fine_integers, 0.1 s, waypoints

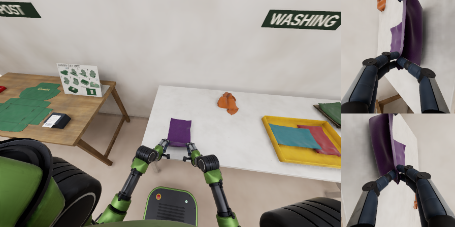R 432 -63 109, 81 38 -45, 49 0 87, 0, tips 0 -10 147, 12 4 147, -12 7 149. L 432 79 107, 81 -37 -45, -49 0 -87, 0, tips 0 6 143, 12 -6 145, -12 -7 145. Base. Head 8 52. Camera 105 10 861, 61 9 -79, 14 -99 0
43225,-6261,10895,14491,18374,12898,0,0,-966,14674,1152,446,14735,-1151,694,14853,43244,7870,10745,-14572,18309,-12823,0,0,639,14261,1151,-567,14498,-1151,-673,14507,0,0,0,1396,9073

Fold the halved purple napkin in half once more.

45258,-6277,12290,14260,18220,12968,0,0,738,13890,1152,-709,14174,-1152,-844,14150,45383,7742,12193,-14429,18214,-12862,0,0,-38,13953,1151,-95,14261,-1152,-68,14217,-6,9,0,1454,9057
